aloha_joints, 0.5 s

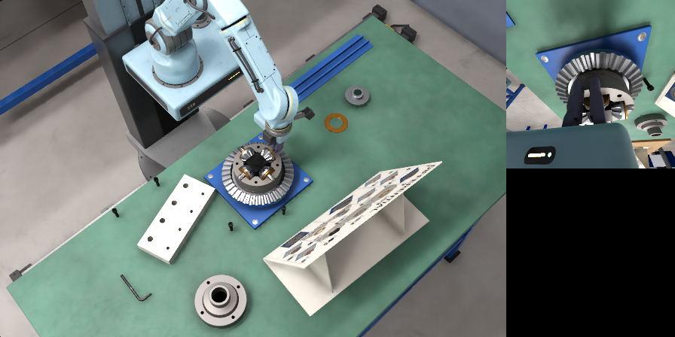R joints 0 29 -2 103 -13 55 73, 559 -11 101, 0 0 -100, 100 0 0, 10. Torso joints 487. Base. Camera 1177 -578 1453, -39 30 -87, 66 75 -4
[-0.007, 0.513, -0.041, 1.795, -0.231, 0.968, 1.267, 0.14, 0.487, 0.000, 0.000, 0.000]

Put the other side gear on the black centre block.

[-0.013, 0.463, -0.050, 1.713, -0.279, 1.127, 1.217, 0.57, 0.487, 0.000, 0.000, 0.000]
